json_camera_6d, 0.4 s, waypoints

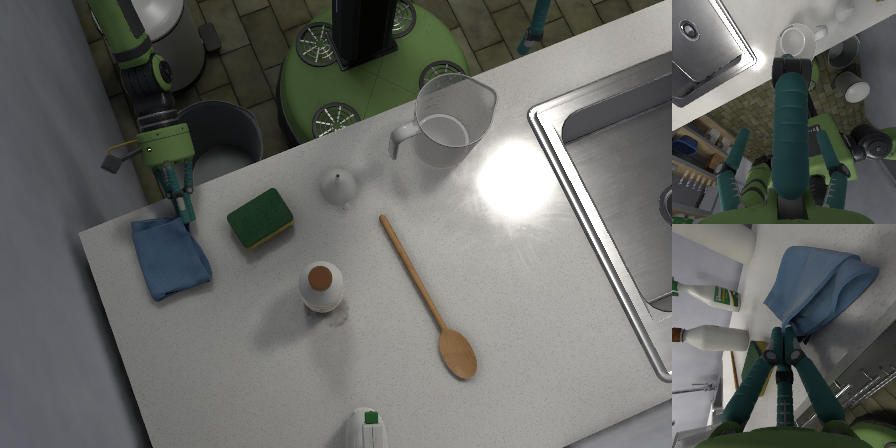R -246 -13 1144, 23 96 18, -88 13 45, 3. L 218 -253 805, 0 22 98, -92 38 -9, 102. Camera 2055, 0 -21 -98
{"right": {"position": [-0.246, -0.013, 1.144], "rotation": [-0.405, 0.261, -0.876, -0.884, 0.133, 0.448], "gripper": 0.003}, "left": {"position": [0.218, -0.253, 0.805], "rotation": [0.388, 0.900, -0.197, -0.922, 0.378, -0.086], "gripper": 0.102}}

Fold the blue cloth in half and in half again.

{"right": {"position": [-0.246, -0.017, 1.143], "rotation": [-0.406, 0.259, -0.876, -0.883, 0.133, 0.449], "gripper": 0.000}, "left": {"position": [0.219, -0.253, 0.805], "rotation": [0.388, 0.900, -0.197, -0.922, 0.378, -0.086], "gripper": 0.102}}
